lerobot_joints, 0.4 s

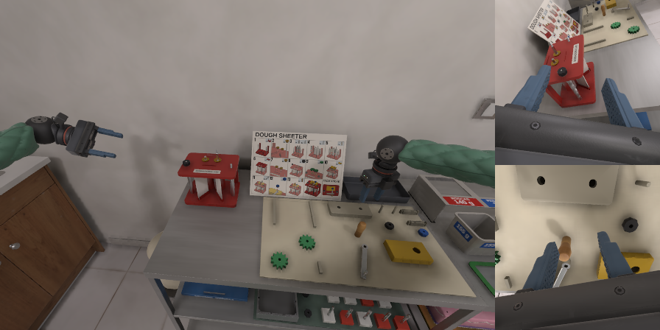R joints 77 85 -90 113 84 -79 29, 612 -577 1011, 0 0 -100, -1 -100 0, 50. L joints 75 56 -75 81 152 -74 61, 854 298 1198, -11 -94 -31, -79 27 -55, 65. Torso joints 793. Base. Camera 149 -19 1569, 79 -16 -59, -20 -98 0
{"right_j1.pos": 77.4, "right_j2.pos": 84.7, "right_j3.pos": -89.8, "right_j4.pos": 112.6, "right_j5.pos": 84.1, "right_j6.pos": -78.7, "right_j7.pos": 29.3, "right_grip.pos": 45, "left_j1.pos": 75.0, "left_j2.pos": 55.5, "left_j3.pos": -75.1, "left_j4.pos": 81.0, "left_j5.pos": 152.2, "left_j6.pos": -73.6, "left_j7.pos": 61.1, "left_grip.pos": 59, "t1.pos": 793.4, "forward.pos": 0.0, "left.pos": 0.0, "turn_left.pos": 0.0}

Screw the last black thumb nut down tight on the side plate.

{"right_j1.pos": 71.7, "right_j2.pos": 89.7, "right_j3.pos": -91.8, "right_j4.pos": 108.0, "right_j5.pos": 83.1, "right_j6.pos": -71.0, "right_j7.pos": 11.2, "right_grip.pos": 45, "left_j1.pos": 75.0, "left_j2.pos": 55.4, "left_j3.pos": -75.1, "left_j4.pos": 80.8, "left_j5.pos": 152.2, "left_j6.pos": -73.7, "left_j7.pos": 61.0, "left_grip.pos": 59, "t1.pos": 793.4, "forward.pos": 0.0, "left.pos": 0.0, "turn_left.pos": 0.0}
